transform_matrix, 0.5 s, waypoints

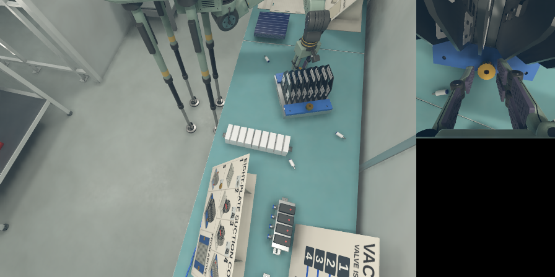R 582 -245 85, 0 0 -100, -94 -35 0, 37. Base. Camera 326 -969 947, -15 37 -91, 99 8 -13
matrix: 0.351 -0.936 -0.001 0.582 -0.936 -0.351 -0.002 -0.245 0.002 0.002 -1.000 0.085; gripper: 0.037
base: 0.000 0.000 0.000

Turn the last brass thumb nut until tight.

matrix: 0.463 -0.886 -0.001 0.583 -0.886 -0.463 -0.003 -0.246 0.002 0.003 -1.000 0.079; gripper: 0.033
